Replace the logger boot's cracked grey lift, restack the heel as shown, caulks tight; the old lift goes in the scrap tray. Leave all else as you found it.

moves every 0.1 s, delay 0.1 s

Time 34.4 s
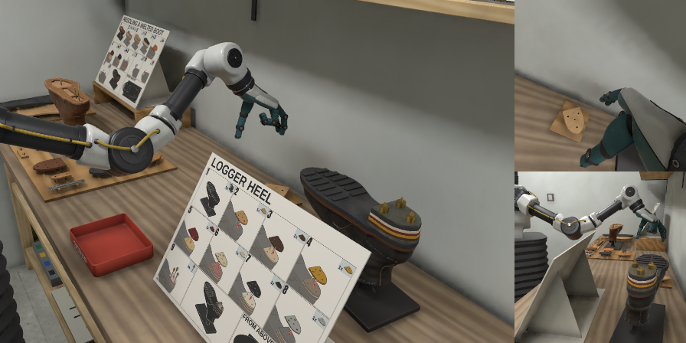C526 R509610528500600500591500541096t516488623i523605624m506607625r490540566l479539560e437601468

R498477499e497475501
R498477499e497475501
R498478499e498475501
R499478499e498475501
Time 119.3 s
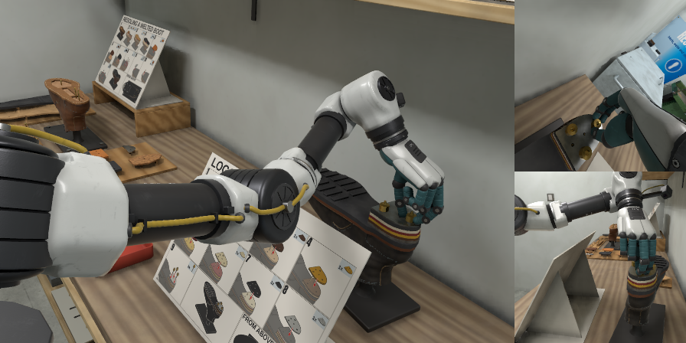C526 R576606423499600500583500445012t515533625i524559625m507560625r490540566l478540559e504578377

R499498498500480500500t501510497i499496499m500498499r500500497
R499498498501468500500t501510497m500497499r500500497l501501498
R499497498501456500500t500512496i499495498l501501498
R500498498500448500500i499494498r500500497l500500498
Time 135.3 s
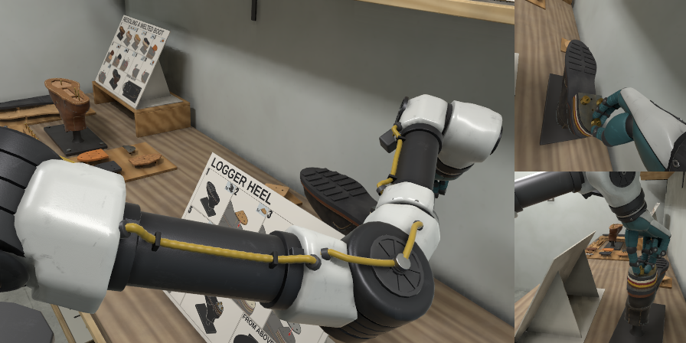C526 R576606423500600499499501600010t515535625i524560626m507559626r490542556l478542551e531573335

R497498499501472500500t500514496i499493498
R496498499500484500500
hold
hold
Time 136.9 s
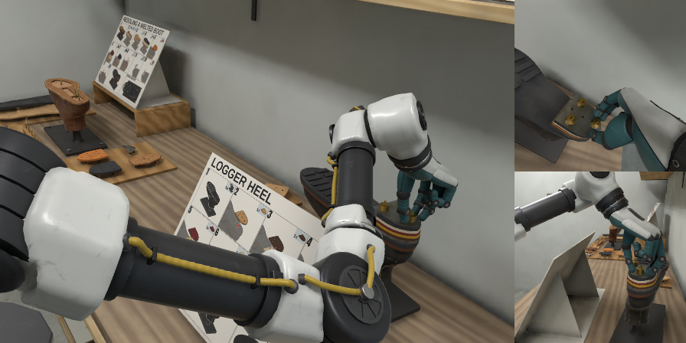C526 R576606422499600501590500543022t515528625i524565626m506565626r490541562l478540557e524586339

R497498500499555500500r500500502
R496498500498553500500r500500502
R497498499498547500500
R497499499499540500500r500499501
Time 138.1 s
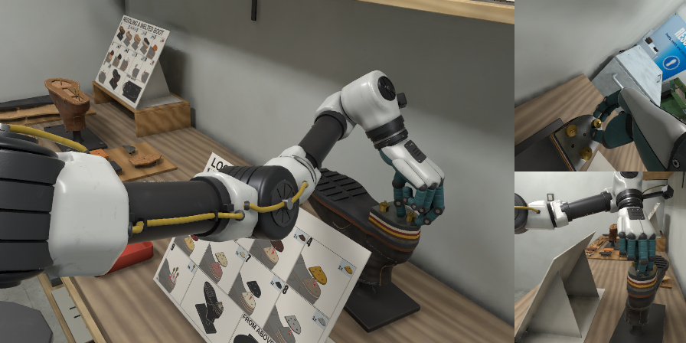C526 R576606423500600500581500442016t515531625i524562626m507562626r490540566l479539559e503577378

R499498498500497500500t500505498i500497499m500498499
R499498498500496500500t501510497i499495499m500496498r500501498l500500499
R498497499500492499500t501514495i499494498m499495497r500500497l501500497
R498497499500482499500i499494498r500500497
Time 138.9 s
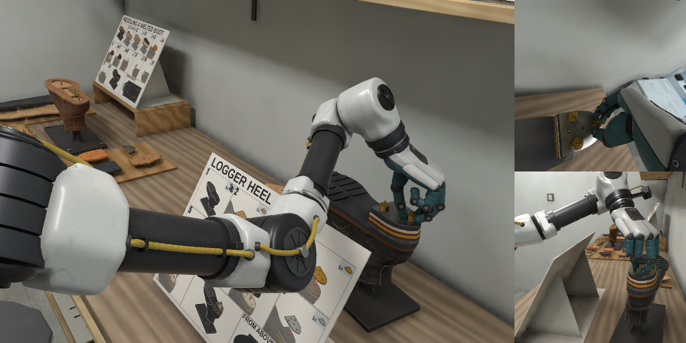C526 R575606423500600500599500490010t515534625i524559625m506559625r490540561l479540555e509588365

R500498499500444500500m500495498r500500497l500501498
R499498499501445500500
R499498499501446501500r500501498l500501498
R499497500500450501500l500501498
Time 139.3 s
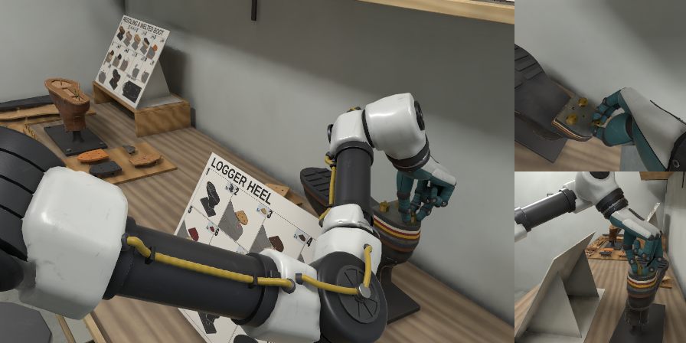C526 R576606423501600500578500562006t516536624i524557625m506558625r490540558l479541553e524586340

R499497500501454501500m500495498
R499496500501458501500r499501499l500501499
R499496500501460500500
R499497500501460500500i498494498r499501499
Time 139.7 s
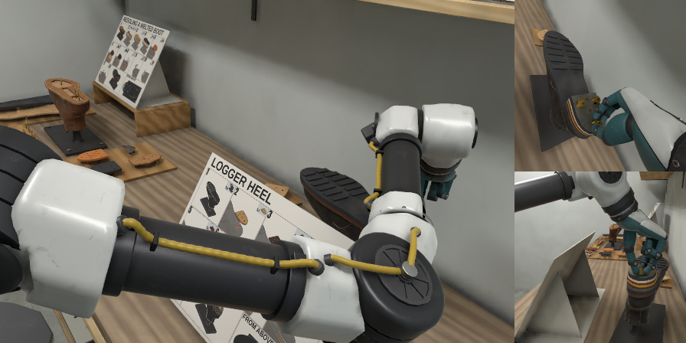C526 R576606422500600499526501597005t516537624i524558625m506558625r490541557l478542551e531574330

R499497500501462500500
R498497500501466500500
R497497500500473500500
R497497500500484500500
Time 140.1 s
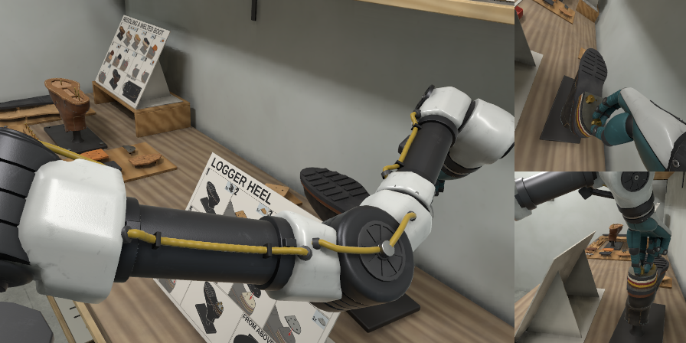C526 R576606423500600500476500597008t517535625i524559625m506558625r490542556l478542551e529573343

hold
hold
R498497499500513499500t499513496i499494498m500496498r500501500
R498497499500525499500t500505498i499497499m500498499
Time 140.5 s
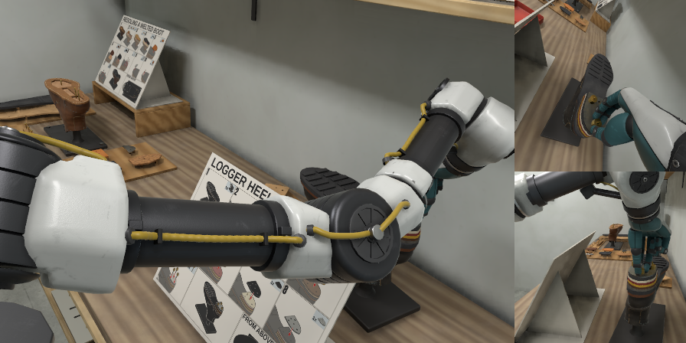C526 R576606423500600500468500595009t517534625i524559625m506558625r490542556l478542551e527571350

R498498498500533500500t500499500i500501500m500501500r500499500
R498498499500536500500t501497500i500503500m500502500r500499500
R497498499500539500500t501496500i500505500m500504500
R497498500500540500500t500495500i500506500m500505500r500500503l500498502
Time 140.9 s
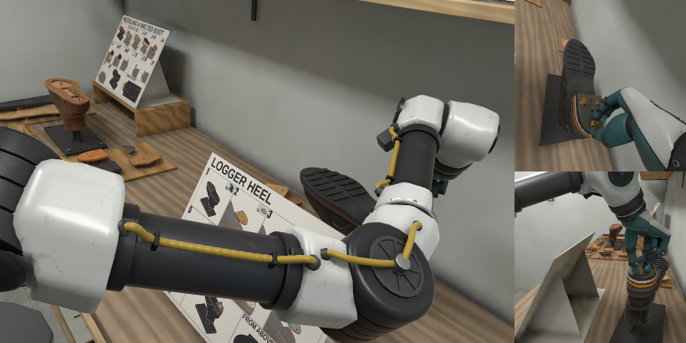C526 R576606423500600499514501599014t516531625i524561625m506560626r490542556l478542551e531574335

R497499500501541500500t499497500i500503500r500499504l500499503
R498499500501543500500l501498506
R499499500500548500500t499501500r500499506l500500504
R500498500500553500500l500500502
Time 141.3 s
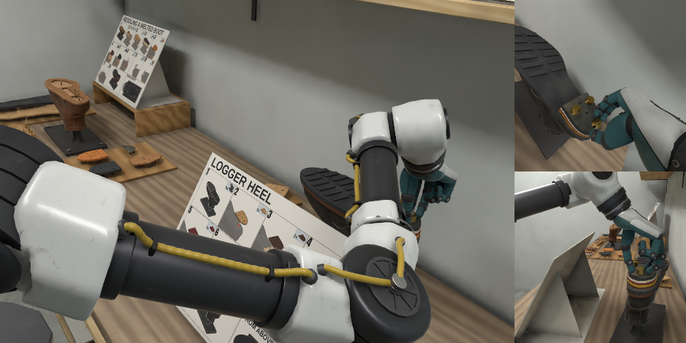C526 R576606423500600501567500574022t516528625i524565625m506565626r490541560l479540556e530578331

R499499500500557501500t499501499r500500504l500500502
R497499499499557501500r500500502
R496499500498555500500
R496499500498553500500r500500501l500500501
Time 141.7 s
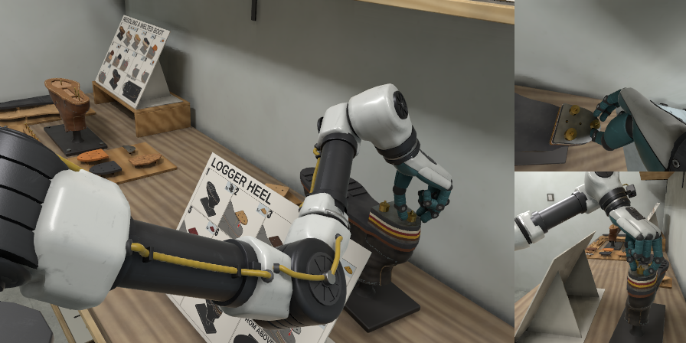C526 R576606423499600502600501505021t515529624i524565625m506565626r490540565l478540558e516590353

R497499500499547500500
R498499499499540500500
R498499498499527500500l501499501
hold
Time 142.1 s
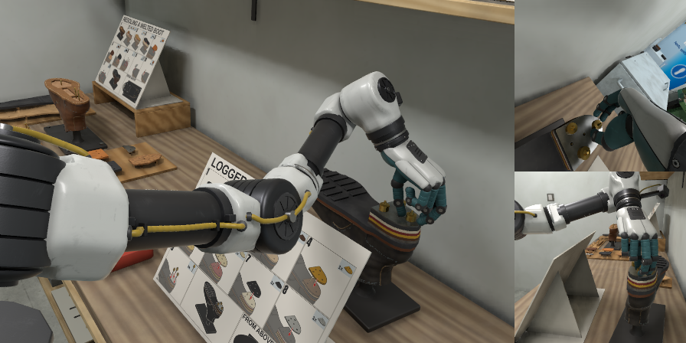C526 R576606423500600501584501445021t515529624i524565625m506565626r490540566l478540559e505580375

hold
R498498498
hold
Rt500504500i500495500m500494499
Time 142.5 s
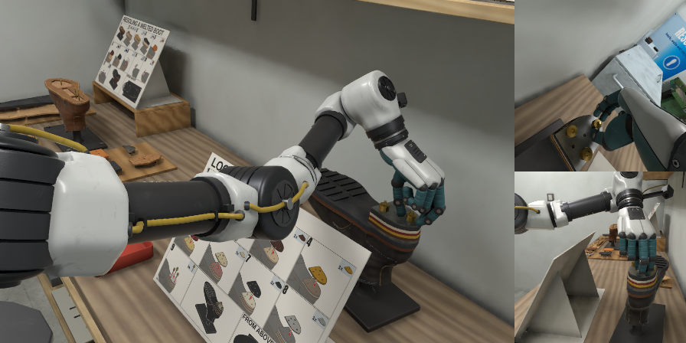C526 R576606423500600501581500442021t515529624i524565625m506565626r490540566l479539560e504577378

R498498499500499500500
R498498498500498500500i500495500m500495500
R498498498500498500500t500504500i499495500m500496500
R498498498500497500500t500502500i499499500m500499500
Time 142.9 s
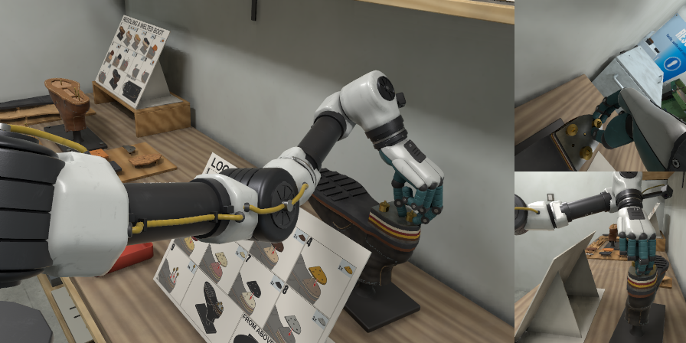C526 R576606423500600500582500443013t515532624i524560625m506560625r490540566l479539560e504577377

R498498499500495500500t501506498i499498499m500498498r500500498l500500498
R498498498500490500500t501509497i499497498m500497498r500500497l501500497
R499498498500479500500
R499498498500468500500t500509498i499494499m500495499r500500497l501501497
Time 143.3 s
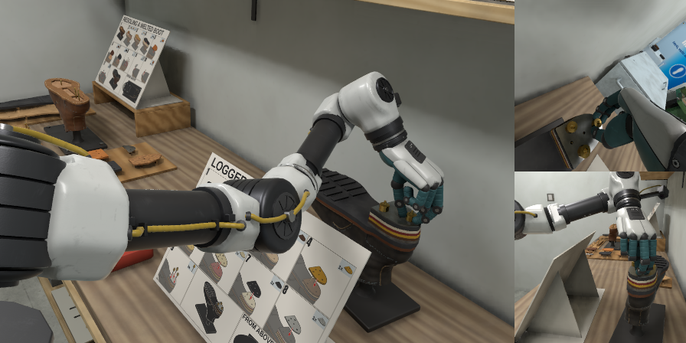C526 R575606423500600500588500452011t516533624i524560625m506559625r490540564l479539557e504580375

R499497498500456500500t499510497m500495498r500500497
R499498498500449500500t499511497i499493498m500494498l500500498
R499498499501445500500t499512496r500500497l500500498
R499497499501445500500m499495498l500500498
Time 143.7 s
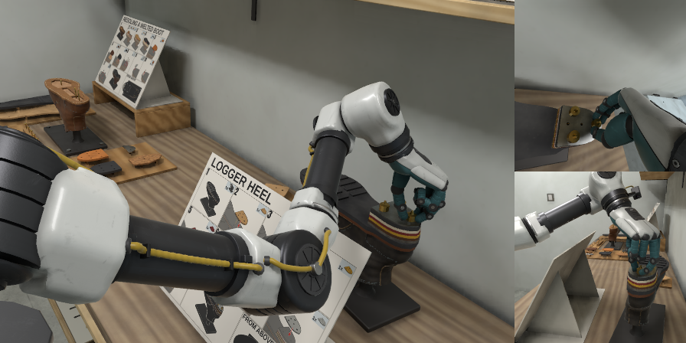C526 R576606423500600500599500513010t516533624i524559625m507558625r490540561l479540555e512590358

R498497499500444500500r500501497l500501498
R498498499500447501500
R498498499501451501500
R498498499501456501500r500501498l500501499
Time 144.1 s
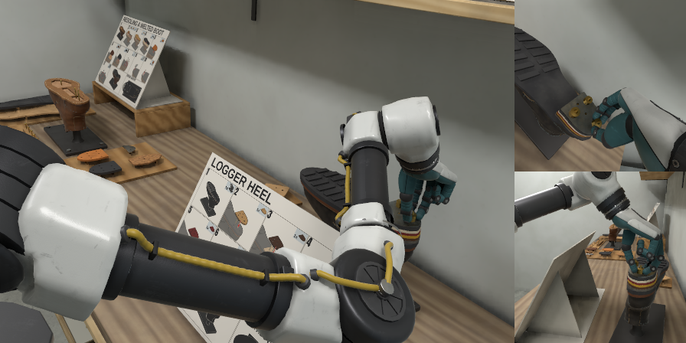C526 R576606423500600499563501578010t515534624i524560625m506559625r490541558l479540552e528581334

R499497499501458501500
R499498499501460501500
R499498499501461500500t500510497m500493497r500502499l500501499
R499498499500464500500
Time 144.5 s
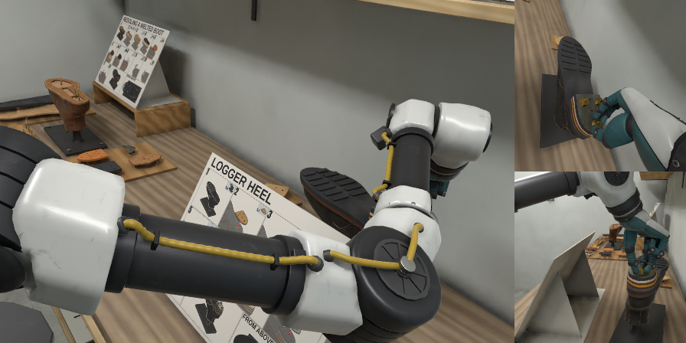C526 R576606423500600500510500600010t515534624i524560625m506559625r490541556l478541551e531573332

R499498499500467500500
R498498500500474500500
R497498499500486500500
hold
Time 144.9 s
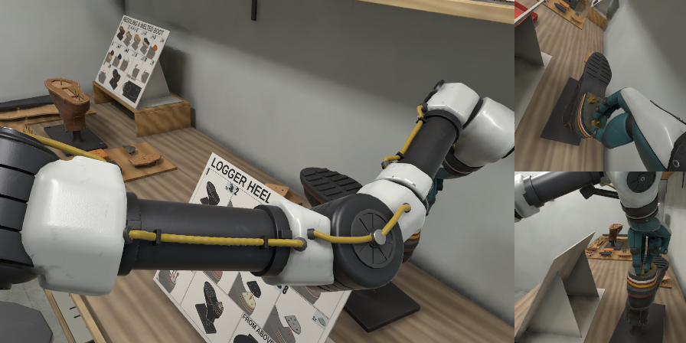C526 R576606423500600500469500595010t515533624i524559625m506558625r490543556l478542551e527572348

R498498498t499512496m500495498r499500500
hold
R498498498500502499500t499510497i499496499m500496498
R499498498500511499500t500504499i500498499m500498499r501500500
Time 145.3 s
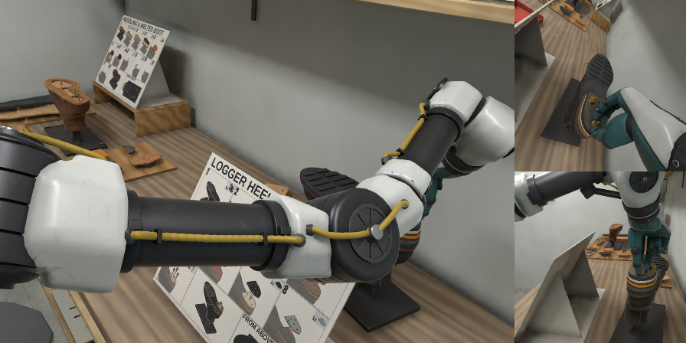C526 R576606423500600500467500595010t515533624i523559625m506558625r490543556l478542551e527571350

R499498498500522500500t500499500i500501500m500501500
R498498498500531500500t500497500i500503500m500503500
R498498499500536500500t501496500i500504500m500503500
R498498499501538500500t501497500
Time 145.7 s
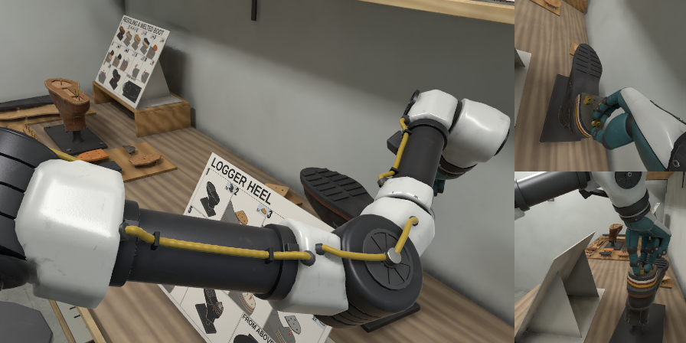C526 R576606423500600499500501600015t514531624i524561625m506561625r491543556l478542551e530574339

R497498500501539500500t500499500
R497498500501541500500i500501500m500502500r500498503l500499501
R497498500500543500500i500501500m500502500r499498506l501497503
R499498500500548500500i500501500m500502500r499498506l501498506
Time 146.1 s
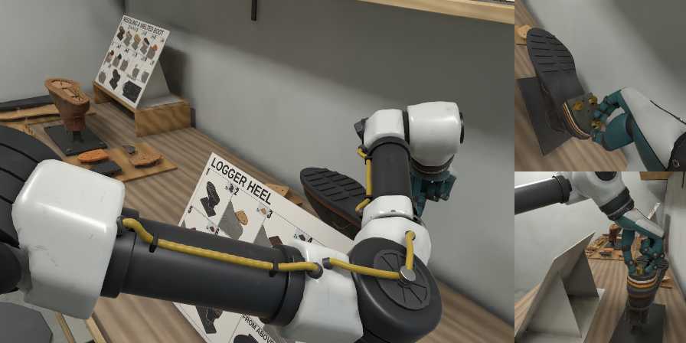C526 R576606423500600500553500585019t515529624i524563625m506563625r491542557l478542551e531575330

R499498501500553500500r499499503l500499504
R499499501500557500500r500500502l500500502
R497499500500557500500t500499500r500500502l500500502
R496499500499556501500
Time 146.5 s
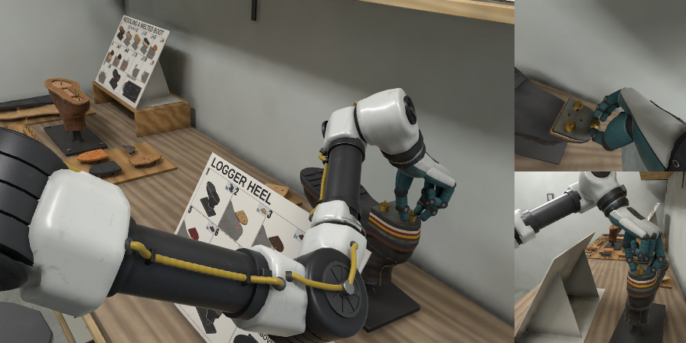C526 R576606423500600501596500526020t515529624i524564625m506564625r490540562l478540556e520589346

R496499500498553501500r500500502
R496499500498547500500r500500502l500500502
R497499499499541500500r500500502
R498498498499528500500
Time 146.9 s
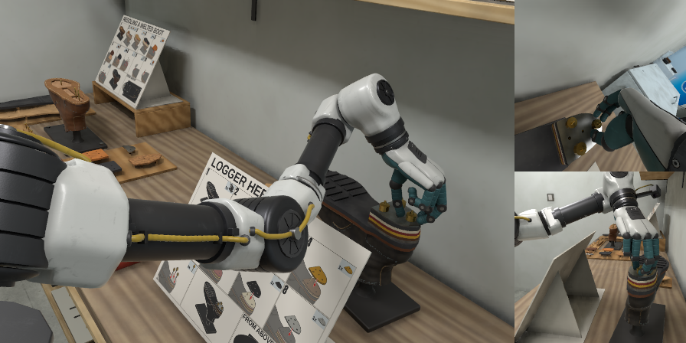C526 R576606423500600501590500457021t514529624i524564625m506564625r490540565l478540558e506584370

R498497498499513500500
Rl501499501
hold
R498498499
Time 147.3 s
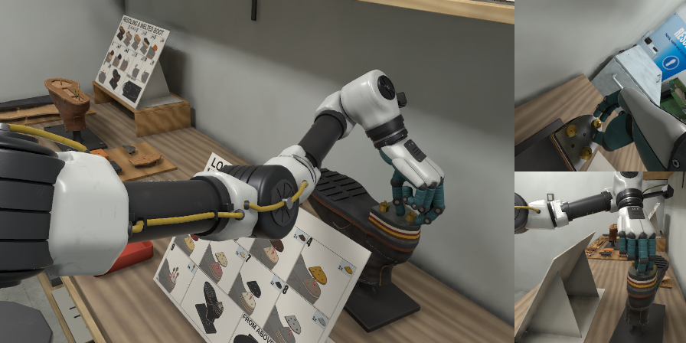C526 R576606423500600500581500441021t514529624i524564625m506564625r490540566l479539560e503577378

Rt501504500i500496500m500495500
R498498499500499500500
R498498498500498500500t500504500i500496500m500495500
R498498498500498500500t500503500i500496500m500496500
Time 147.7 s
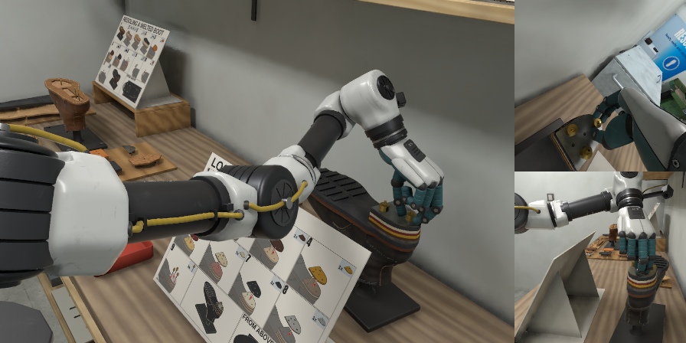C526 R575606423500600500582500442014t515532624i524561625m506560625r490540566l479539560e503577378

R498499498500497500500t500501500i499500500
R498499498500495500500t500503499i499498499m500498499l500500499
R499498498500491500500t501508498i499496499m500497498r500500497l500500498
R499498498501481500500t501512496i499494498m500496497l501500497
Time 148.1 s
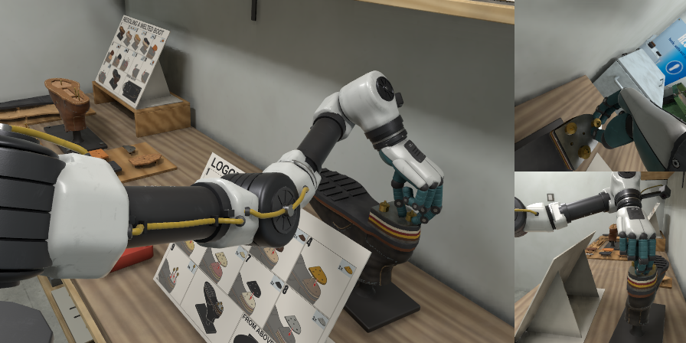C526 R575606423500600500585500447012t515532624i523561625m506558625r490540566l479539560e504579376

R499498498501469500500r500500497
R500498498500457500500t500510497i499494498m500496499r500500497l501501497
R500498498500450500500t500510497m500496499r500500497
R500498498500446500500t500512497i499493498r500500497l500500498
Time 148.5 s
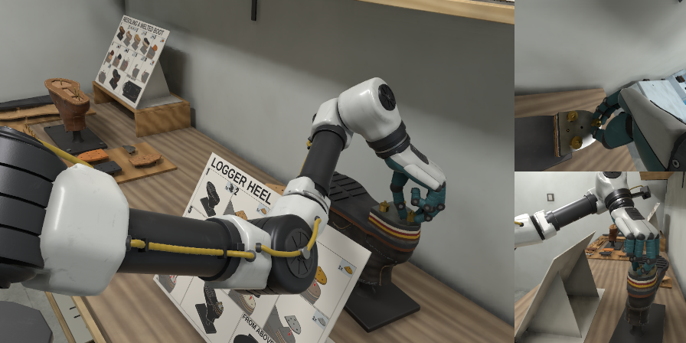C526 R576606423500600500600500492010t516533624i524560625m506557625r490540562l479539556e509588364

R500498499501445500500r500500497l500500498
R499498499501445500500l500500498
R499498499500446501500r500501497l500501498
R499498499500451501500
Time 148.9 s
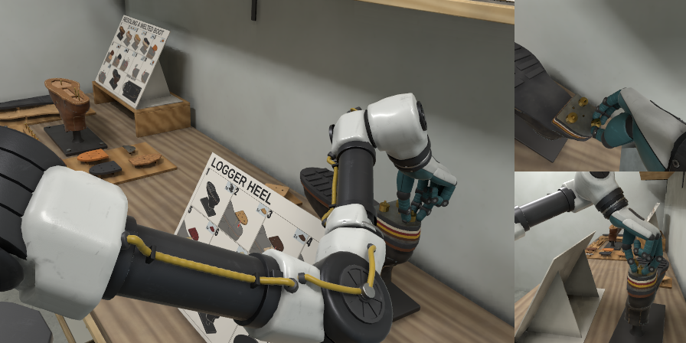C526 R576606422501600499577500564009t516534624i524560625m506558625r490540559l479540553e524585339

R499498500501456501500
R498498500501458501500t499510497m500495498r500501499l500501499
R499498499501460501500
R499499499501461501500
